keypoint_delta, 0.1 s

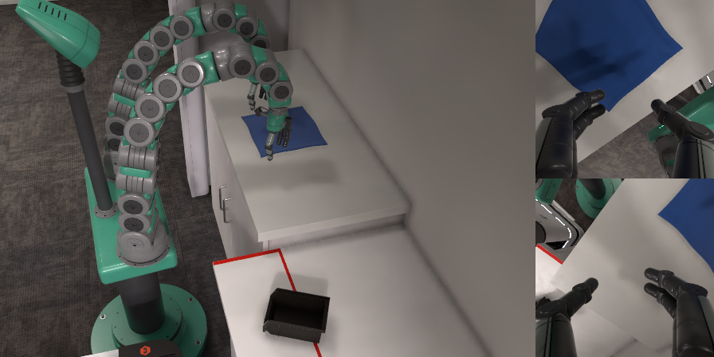R 52 1044 1330, 0 100 0, 47 0 88, 63, tips 0 -46 146, 12 35 147, -12 35 147. L -11 1047 1620, 0 100 0, -48 0 -88, 63, tips 0 46 146, 12 -35 147, -12 -35 147. Camera 1298, 1 66 75, 100 -2 0

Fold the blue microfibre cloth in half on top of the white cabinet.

R519508546496501524505499484t500509500i500495500m500495500 L521507528496501522506499482t500492500i500505500m500505500
